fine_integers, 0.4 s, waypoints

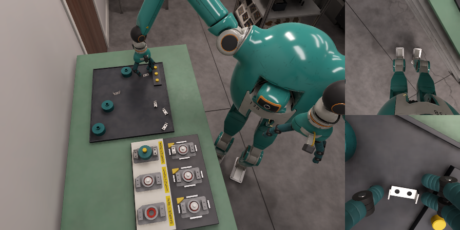R 128 -619 31, -1 0 -100, -91 41 1, 42, tips 0 -30 146, 12 29 147, -12 29 147. L 363 85 307, 0 0 -100, 0 -100 0, 126, tips 0 75 145, 12 -74 147, -12 -74 147. Base. Camera 779 -90 916, -47 -26 -85, -49 87 1
12761,-61894,3118,17098,-26309,-100,4166,0,-2986,14582,1151,2911,14689,-1152,2868,14667,36258,8497,30711,-31402,16,-26,12610,0,7514,14545,1151,-7402,14656,-1152,-7403,14656,0,0,0

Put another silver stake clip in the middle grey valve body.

13285,-62288,2947,17098,-26312,-94,4148,0,-2994,14577,1151,2859,14687,-1152,2813,14670,36263,8494,30702,-31400,14,-22,12610,0,7514,14545,1152,-7402,14656,-1152,-7403,14656,4,2,0
